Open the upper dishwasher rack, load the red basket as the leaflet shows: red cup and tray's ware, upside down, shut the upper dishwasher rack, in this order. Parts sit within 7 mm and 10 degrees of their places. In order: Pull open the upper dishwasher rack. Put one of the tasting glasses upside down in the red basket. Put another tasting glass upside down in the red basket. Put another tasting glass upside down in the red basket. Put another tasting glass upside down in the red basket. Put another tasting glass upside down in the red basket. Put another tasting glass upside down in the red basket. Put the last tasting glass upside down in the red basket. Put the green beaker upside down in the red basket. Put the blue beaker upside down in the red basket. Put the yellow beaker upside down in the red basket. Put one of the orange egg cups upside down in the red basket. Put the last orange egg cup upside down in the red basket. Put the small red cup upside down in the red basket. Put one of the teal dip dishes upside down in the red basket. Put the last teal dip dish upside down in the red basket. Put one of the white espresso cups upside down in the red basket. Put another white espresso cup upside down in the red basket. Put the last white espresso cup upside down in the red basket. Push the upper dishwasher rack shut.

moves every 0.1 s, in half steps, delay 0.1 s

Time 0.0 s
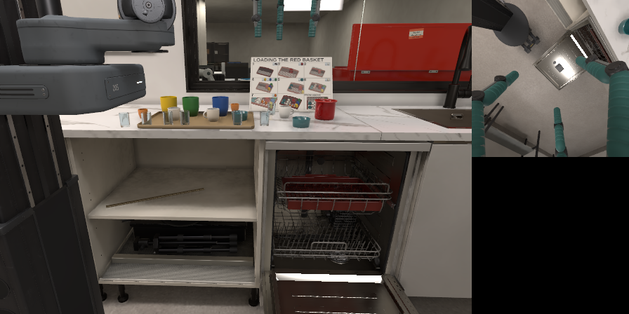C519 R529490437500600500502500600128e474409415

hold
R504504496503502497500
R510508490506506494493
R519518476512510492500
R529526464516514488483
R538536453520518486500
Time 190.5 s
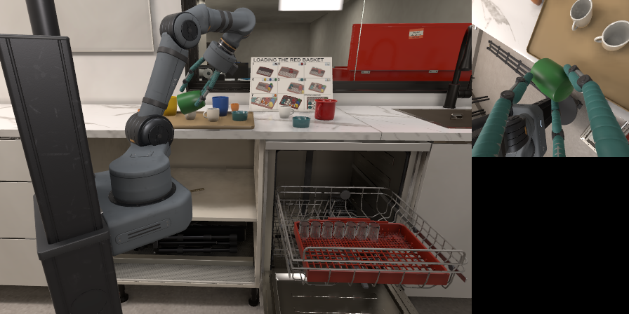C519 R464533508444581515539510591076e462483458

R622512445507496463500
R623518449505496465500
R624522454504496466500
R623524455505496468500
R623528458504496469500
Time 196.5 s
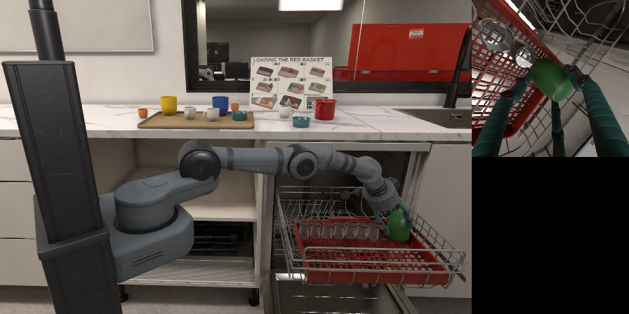C519 R644643471557579522503470595076e545573441

R500512500
R500506500
hold
hold
R500500500500500500514
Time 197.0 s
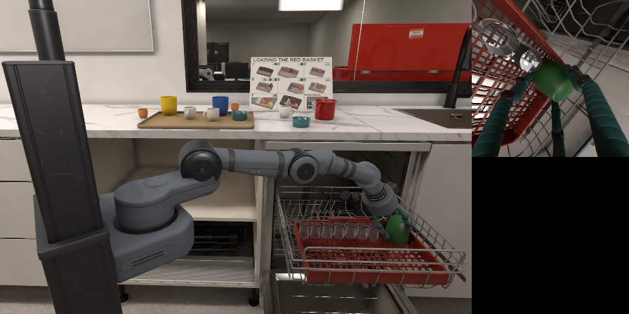C519 R644647471557579523503470595076e546575441

R500500500500500500511
hold
hold
hold
hold
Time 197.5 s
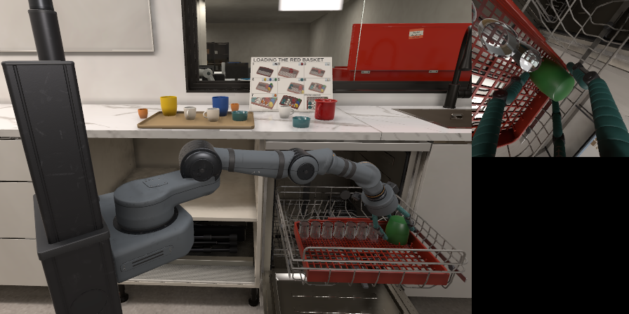C519 R644646471557579523503470595091e546575441

hold
hold
hold
R500496500
R500490500
R499478501
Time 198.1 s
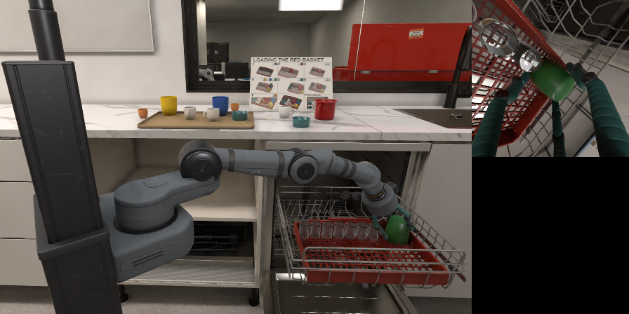C519 R644646471557579523503470595088e546575441

R497466500
R490454498e486472508
R482444495
R468434495501498501500
R452428493501498504500
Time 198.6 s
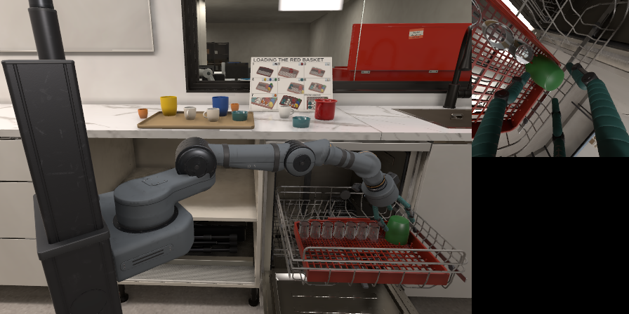C519 R642636471558578523503470595088e542568442

R438416493501496504500
R426410498503494506500
R418406501505492509500
R415406506507488513503
R412408512508486514500
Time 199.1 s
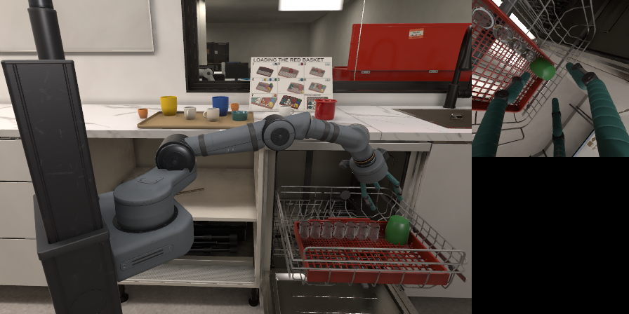C519 R625613470554579529499466594088e527548443

R408410519511484514500
R403412526512482516500e452436490
R403416529512482516507
R401420536514480517500
R401422541515478519500
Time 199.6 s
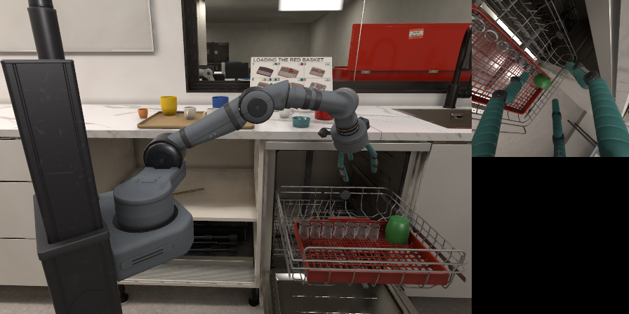C519 R600588475540581543490457590094e512529441

R401424547516476520500
R401428550518476522506
R398432555518474522500
R399434560519474520500
R401438564521474522500e490482507
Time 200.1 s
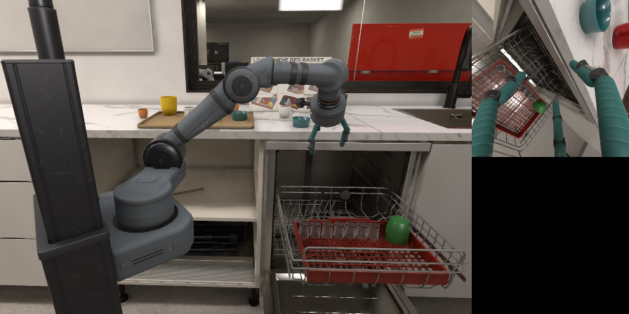C519 R573568487516577561481442579104e503516440

R401440570523472522506e493490510
R402444574523472522500e493496515
R400446578523472522500
R402452580523472522500
R405456582523472522506
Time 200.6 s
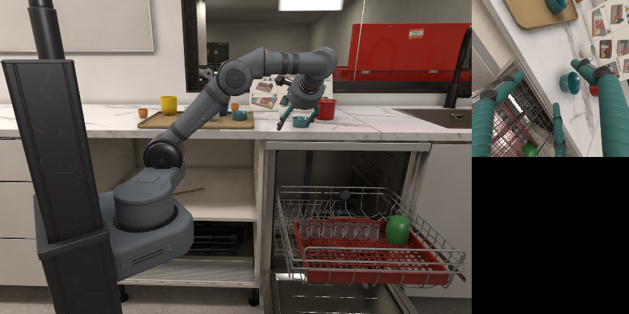C519 R546552505487564576477424560110e498513444

R407458588525472520500
R407462591525472520500
R410466594525474520500
R416470594525476520500
R418474597525476518500e500536555
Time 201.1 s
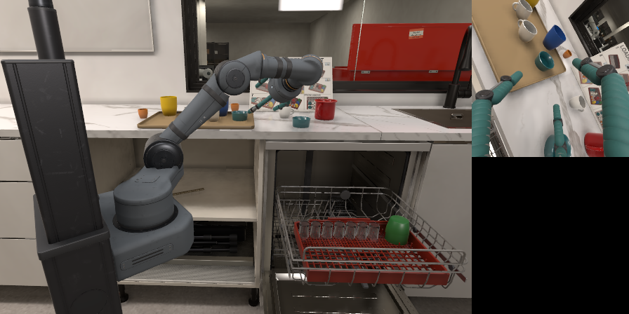C519 R521541529457541580480409536116e497514453

R420478598525476518500
R421482603525478520500
R428484601524480519500
R437488593522484515500
R448492579519486515500
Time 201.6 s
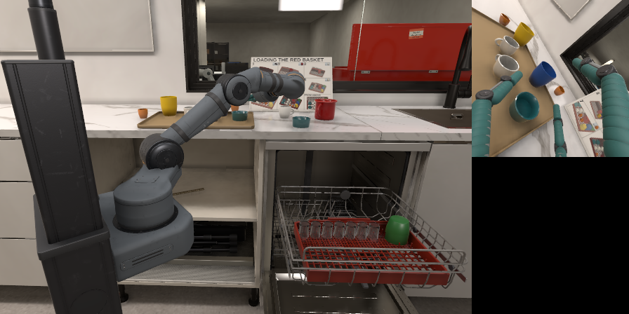C519 R499535556434514574492401512116e498525470

R466494557514492512500
R482498536510496507500
R491498517
hold
hold
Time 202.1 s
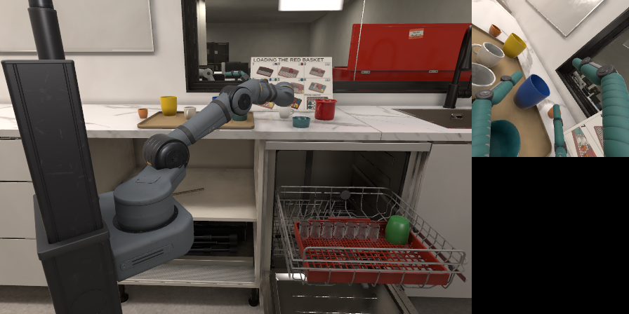C519 R489534570427500568500400500116e499533481

R503500500
hold
R500490500e500494500
R500472500e500480500
R500458500e500466500
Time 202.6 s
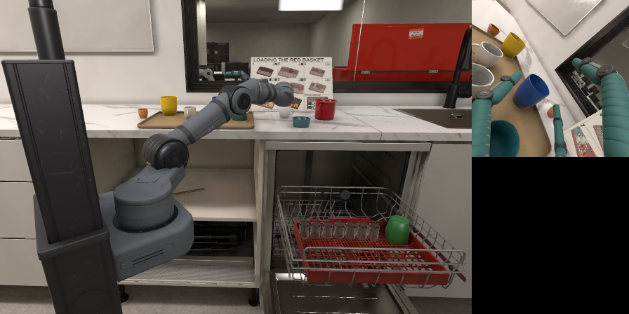C519 R490533570427500569500400500116e499533481

R501456499e500460500
R501456499e500458500
R500458500e500456500
R500466500e500460500
R501482501e500472500
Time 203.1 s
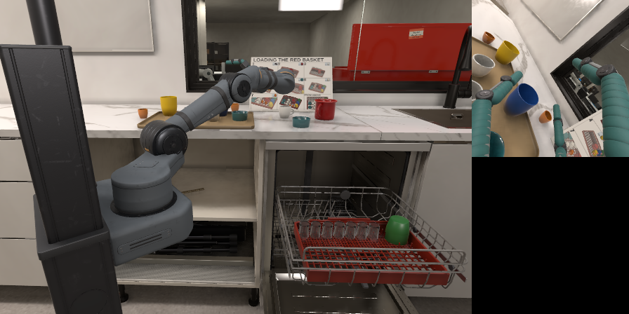C519 R490521570427500569500400500116e499522481

Re501490501
hold
hold
R499498499
hold
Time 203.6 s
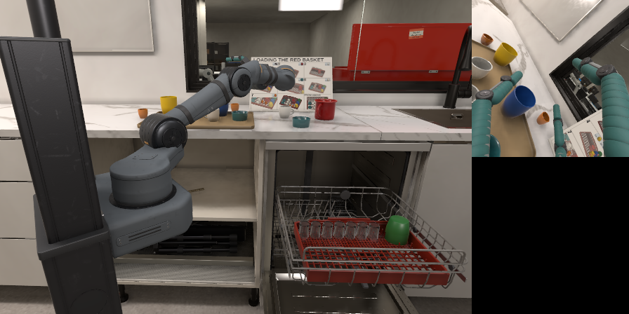C519 R490519570427500569500400500116e499519481

R499520501
R501546504
R501560501
R500562497
R499544496
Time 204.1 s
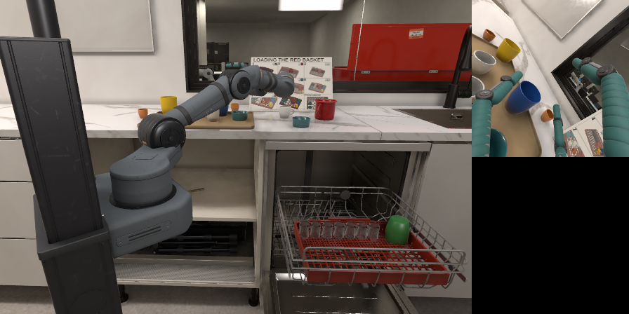C519 R490527570427500569500400500116e499521481

R499518499
R500504500
hold
hold
R497502503
R494504508500500500494
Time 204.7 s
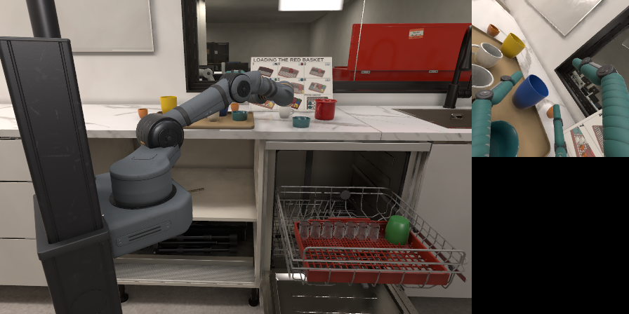C519 R490533570427500569500400500116e499523482

R487512515
R481518521500500500490
R474522525
R472524529
R475522526
